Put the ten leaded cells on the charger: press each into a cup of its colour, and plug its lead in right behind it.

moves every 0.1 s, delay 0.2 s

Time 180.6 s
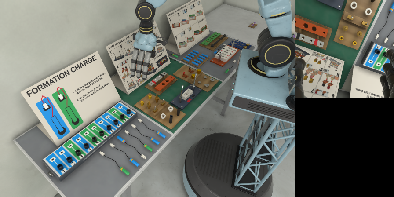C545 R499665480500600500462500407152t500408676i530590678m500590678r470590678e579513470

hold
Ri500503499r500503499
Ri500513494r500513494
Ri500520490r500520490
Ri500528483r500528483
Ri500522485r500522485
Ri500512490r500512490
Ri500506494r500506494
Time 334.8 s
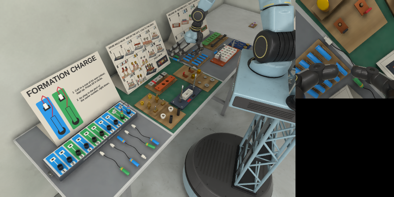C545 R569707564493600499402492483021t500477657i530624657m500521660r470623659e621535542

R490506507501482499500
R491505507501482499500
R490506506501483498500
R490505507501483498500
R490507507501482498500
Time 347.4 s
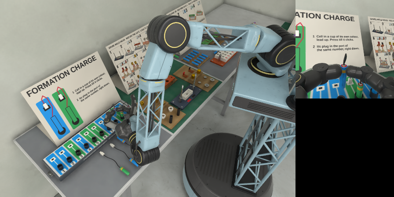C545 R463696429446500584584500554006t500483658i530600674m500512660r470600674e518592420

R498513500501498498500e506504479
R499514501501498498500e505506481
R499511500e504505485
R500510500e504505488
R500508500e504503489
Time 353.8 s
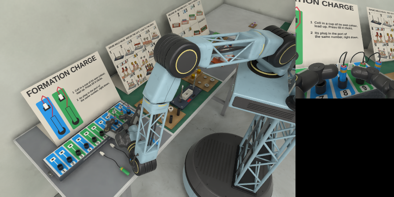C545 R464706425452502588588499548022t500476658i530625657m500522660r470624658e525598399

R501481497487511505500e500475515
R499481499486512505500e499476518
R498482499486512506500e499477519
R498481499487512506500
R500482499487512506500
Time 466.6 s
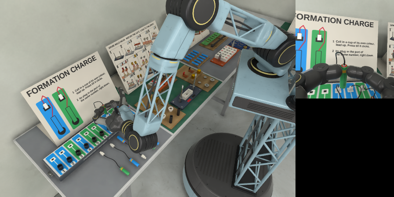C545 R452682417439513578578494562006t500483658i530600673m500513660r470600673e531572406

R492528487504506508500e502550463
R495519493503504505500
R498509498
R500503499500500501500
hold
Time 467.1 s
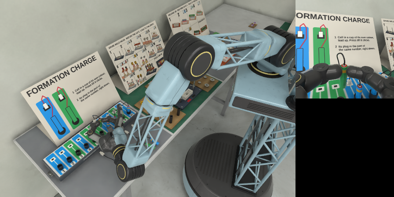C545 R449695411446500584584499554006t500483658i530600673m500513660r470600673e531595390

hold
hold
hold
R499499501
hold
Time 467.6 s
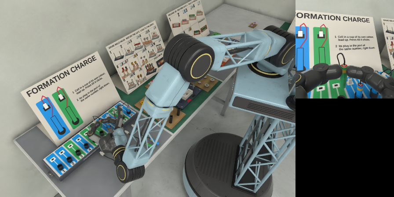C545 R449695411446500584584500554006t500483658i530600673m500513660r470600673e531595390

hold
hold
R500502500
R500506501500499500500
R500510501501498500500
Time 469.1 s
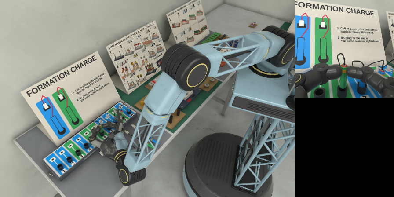C545 R448705412443500582582499557006t500483658i530600673m500513660r470600673e530603389

hold
hold
R500500499500500501500
R501501499
R501502500
R500503501
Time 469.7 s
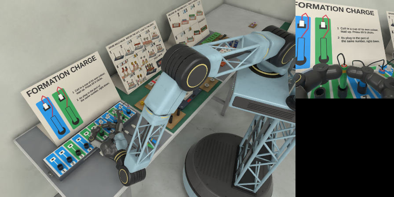C545 R448705411443500582582500557006t500483658i530600673m500513660r470600673e530603389

R500504501
R500505500500503500500
R500505500500505500500
R500504500500504500500
hold
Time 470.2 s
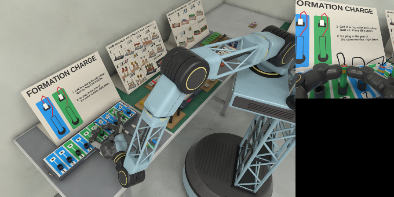C545 R448707411446499584584500554006t500483658i530600673m500513660r470600673e529606389

R500500500
hold
Rt500504498i500501499m500494498r500501500
Rt500508495i500503499m500488494r500503499
Rt500512492i500501500m500481489r500501500
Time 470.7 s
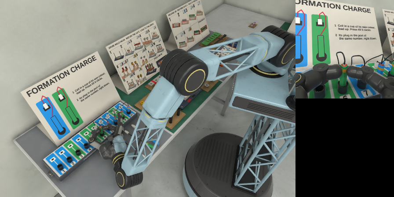C545 R448707411448499585585500552006t500483658i530600673m500513660r470601673e529607389

Rt500513492i500497502r500497501
Ri500495503m500480488r500496502
R500501500i500495502r500496502
R500502500t500513492r500496502
R500504500i500497501r500496502
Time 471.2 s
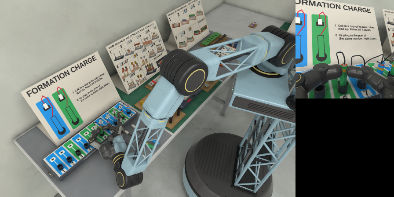C545 R448707411448499585585500552006t500484658i530598675m500513660r470599674e529607389

R500504500
R500505500
R500505500
R500506500
R500506501
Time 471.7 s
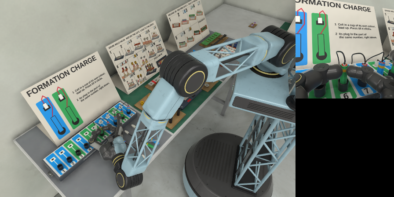C545 R448709411448499585585500552005t500484658i530595676m500513661r470595676e529609389

hold
hold
hold
R500500501
R500499500
R500497500
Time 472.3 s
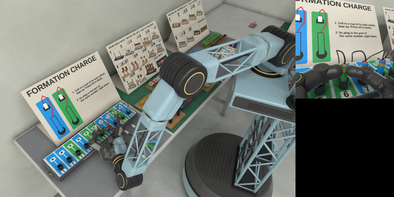C545 R448710411447500585585500553005t500484658i530595676m500513661r470595676e529610389

R500496500
hold
hold
hold
hold
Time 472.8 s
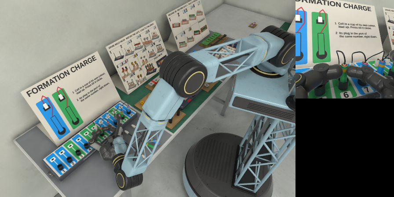C545 R448709411448500585585499552005t500484658i530595676m500513661r470595676e529609389

R501495501
R501493501
R501492500
R500493500
R500493500
R501493501
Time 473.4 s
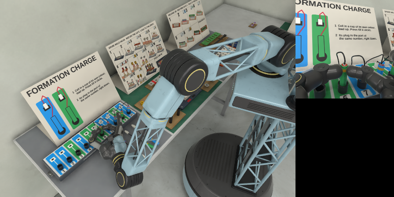C545 R448707411447499585585500553005t500484658i530595676m500513661r470595676e529607389

hold
R500499500
hold
hold
hold
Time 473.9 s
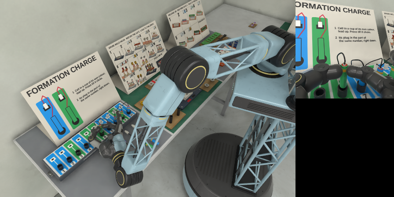C545 R448705411448499585585500552005t500484658i530595676m500513661r470595676e529605389

hold
hold
R501500500i500499500m500479486r500499500
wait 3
R499501500500500499500
R498502500501500498500
R498503500501501499500
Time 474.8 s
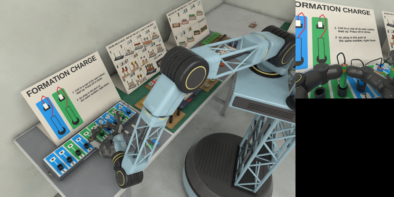C545 R448705411448500585585500552005t500484658i530594676m500513661r470594676e529605389

R499504500500502500500
R500505500500503500500
R500507500500504500500
R499506500
R500506500
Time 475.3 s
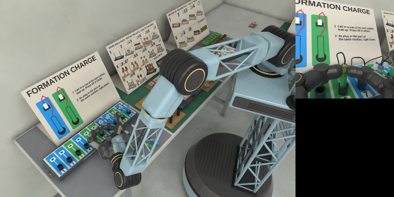C545 R447707411451500587587498549005t500484658i530594676m500513661r470594676e528609389

hold
hold
hold
R500502499
R500503499
R500504500
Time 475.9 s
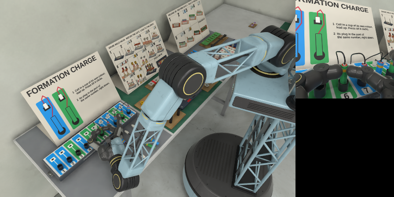C545 R447709411452499588588498548005t500484658i530594676m500513661r470594676e528611389

R500504500
R500505500
R499505500
R499505500
R500505500
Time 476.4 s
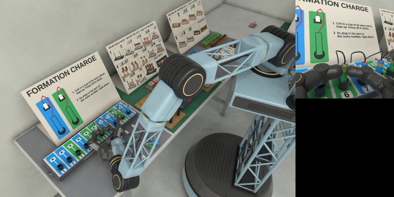C545 R447710411452499588588498548005t500484658i530594676m500513661r470594676e528612389

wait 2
R499504500
R499502500
R499501500
R499500500
R500498500
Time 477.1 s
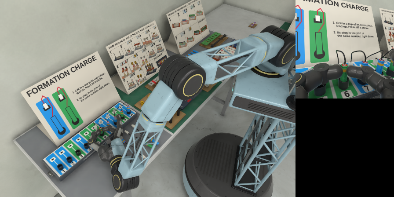C545 R447710411452499588588498548005t500484658i530594676m500513661r470594676e528612389

R500497500
hold
hold
R499499500t500506497m500488494
Rt500499500m500499500
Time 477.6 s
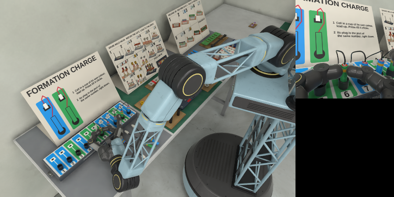C545 R447710411452499588588498548005t500484658i530594676m500513661r470594676e528612389

Rm500501500
Rt500499500
Rt500498500m500501500
Rt500498500i500502499m500502500r500502499
Rt500495500i500504498m500506500r500504498
Rt500493500i500516491m500510499r500515492
Ri500520489m500507499r500520488
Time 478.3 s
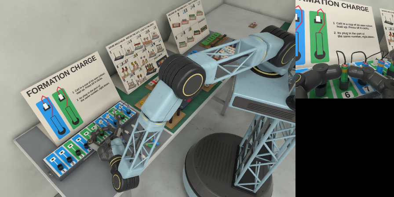C545 R447710411452499588588498548009t500482658i530595676m500515661r470595676e528612389

Ri500517490m500503499r500520488
Rt500499500i500515490r500516489
Ri500510492m500499500r500510492
Ri500507494r500505495
Rr500503497
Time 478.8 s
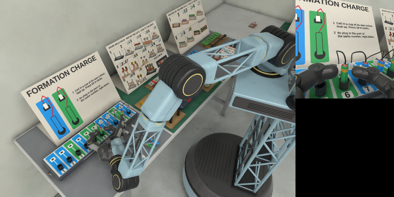C545 R447710411452499588588498548023t500476658i530620661m500522660r470621661e528612389

R501499499i500505496r500505496
R504495495500499499500i500505496
R506491490500497498500
R507489490501493494500i500503497r500501499
R506490493501490489500
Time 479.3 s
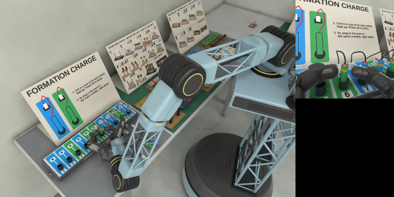C545 R448709410451500587587497549022t500476658i530623659m500522660r470624658e529609388

R505490496501489486500
R504490498501488486500
R503489499502488486500e507462506
R503488499501488486500
R503487499501488486500
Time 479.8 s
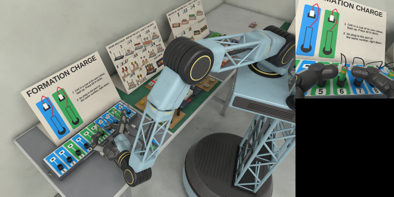C545 R450704406436510576573479565022t500476658i530625657m500522660r470624657e532591390

R502486501501487486500
R502485501501487486500
R502484501500487486500
R501484501500487486500
R501484501501486487500
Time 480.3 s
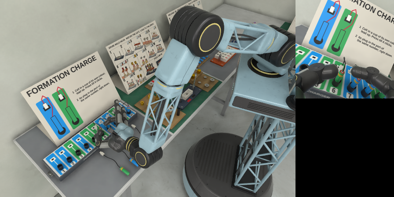C545 R451697405424526560548461579022t500476658i530625657m500522660r470624657e536570398

R501485502501486487500
R500486502501486487500
R499488502501486488500
R500491501501485488500
R500493502502485488500
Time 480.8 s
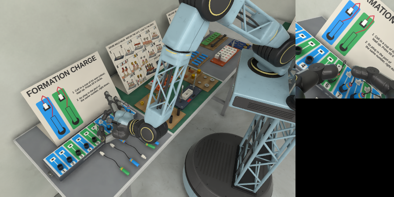C545 R451689406420544540516451586022t500476658i530625657m500522660r470624657e542551411

R499495503502485489500
R498496504502484489500
R497497504503484489500
R496496506503484490500
R495497507503484490500
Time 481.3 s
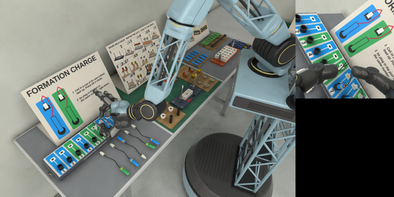C545 R451687406422559520481447583022t500476658i530625657m500522660r470624657e546541422

R493497508503484490500
R492497508503483491500
R492497508504483492500
R492497508504483492500
R492498508504483493500
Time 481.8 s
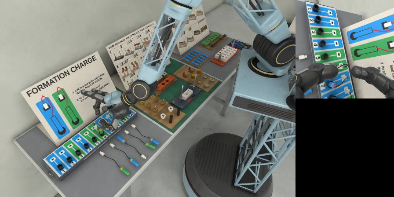C545 R448686409430571502449448568022t500476658i530625657m500522660r470624657e548535433

R492498509504483493500
R492498509505483494500
R493498507505483494500
R494499506505483494500
R494499506505483494500
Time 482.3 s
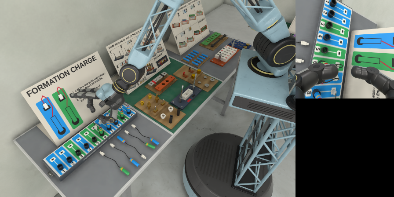C545 R444685413441580489425450543022t500476658i530625657m500522660r470624657e547535442

R495500506506483495500
R495500506506483495500
R496501504506483495500
R496502504506483494500
R496502503506483494500
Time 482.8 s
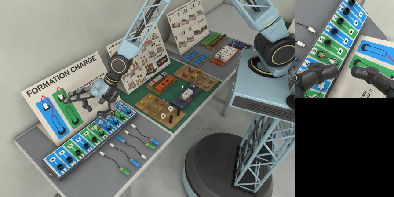C545 R442685416455587482411456511022t500476658i530625657m500522660r470624657e544537449

R495503504506484495500
R496504505506484495500
R496505504507483495500
R496505503507483495500
R497505502507484495500
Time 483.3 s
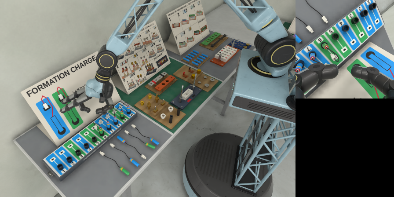C545 R440687418470593480409466477022t500476658i530625657m500522660r470624657e540541451

R497505503507484495500
R498506503507484494500
R498507503508484494500
R497507502508484494500
R497507502508484494500
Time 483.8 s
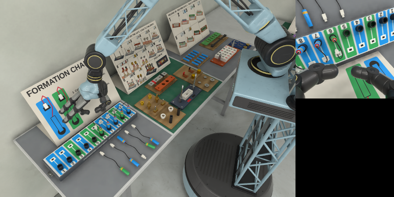C545 R439691420485598486418480446022t500476658i530625657m500522660r470624657e534548450

R497507502508485494500
R498506501506488495500
R499504500504492497500
hold
R500500501501499500500
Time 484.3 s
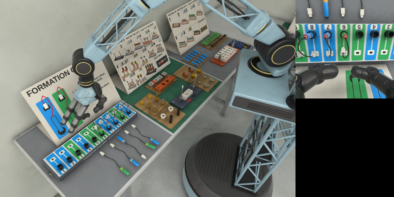C545 R438694421497600496434495425022t500476658i530625657m500522660r470624657e529556447

hold
hold
R499502501498500498500
R499504501497500496500
R498509502494500494500
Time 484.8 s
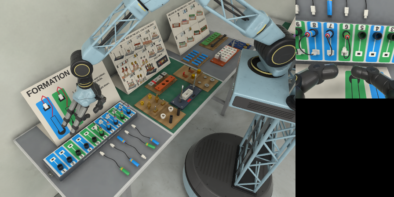C545 R438694421498600497435497424022t500476658i530625657m500522660r470624657e529557447

R497512502492500492500
R496513504491501490500
R496514504491501490500
R497515502491500491500
R498517502492500491500
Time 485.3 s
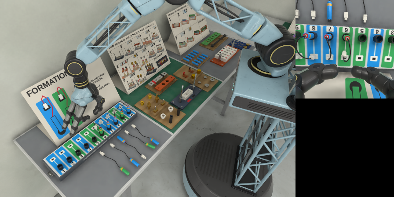C545 R436700422512598485435496424022t500476658i530625657m500522660r470624657e521570456

R499519500493500492500
R500520499494500494500
R501515498496500495500
R501511500497500497500
hold
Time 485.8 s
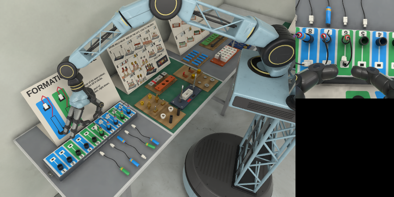C545 R436709422525593473434496425022t500476658i530625657m500522660r470624657e515586461

hold
R500499500500501500500
hold
hold
R501502499500501500500t500502500m500499500
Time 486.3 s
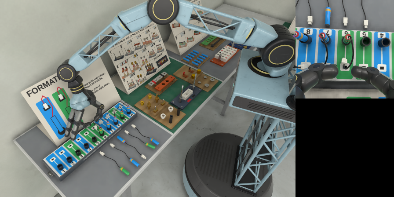C545 R436711422527592471434496425022t500476658i530625657m500522660r470624657e515588462

R501504499500502500500t500505500m500495500
R502506499500502500500
R502505499500502500500t500499500m500499500
R502505498500502500500t500501499i500497503m500497498r500497502
R502504498500502500500t500499500i500500501m500499500r500500499
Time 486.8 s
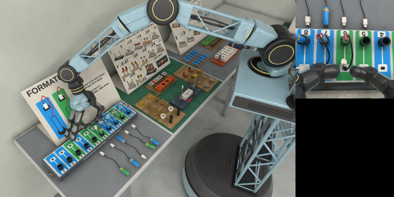C545 R437713421526592471432496427014t500480658i530625657m500518660r470624657e514588462

R501503499t500499500m500499500r500501499
Rt500501500i500499501m500497500r500499501
Rt500501501i500501499m500500501r500501499
Rt500501500i500501499m500499500
R501501500t500501501m500501501
R501502500t500502500
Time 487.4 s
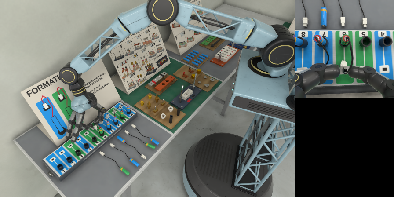C545 R437714421526592470430497428012t500480657i530623658m500516660r470623658e514588462

R501503500i500502498
hold
Rt500501501
hold
hold
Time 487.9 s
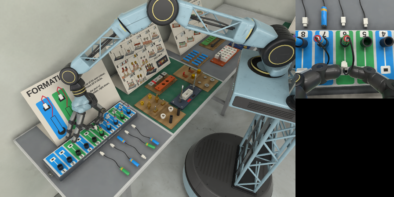C545 R437715421526592471430497428011t500482658i530623659m500516660r470624657e514588462

Rt500503500i500502498m500496500
Rt500505500m500495500
Rm500495500
Rt500505500m500495500
R500501499t500500499m500498499
Rt500503498i500501499m500495497r500498502
Rt500504497i500496503m500494496r500495504
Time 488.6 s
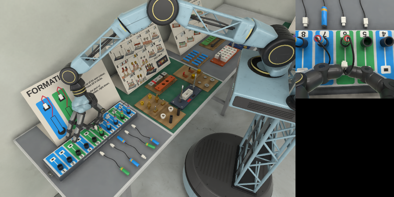C545 R437715421526592471430497428004t500484659i530622660m500512661r470624657e514588462

Ri500494505m500494497r500493506
Ri500494505r500492506
Ri500496503r500492506
Rr500492506
Rr500493505
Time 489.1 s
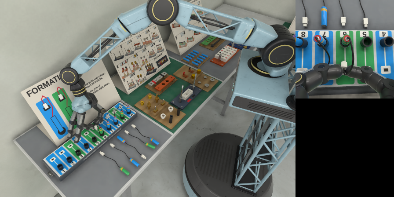C545 R437715421526592471430497428004t500484658i530614666m500512660r470615664e514588462

Ri500499501r500493505
Ri500498501r500492505
R500499500i500499501r500492504
R500498500500500501500r500493504
R499497500502500503500
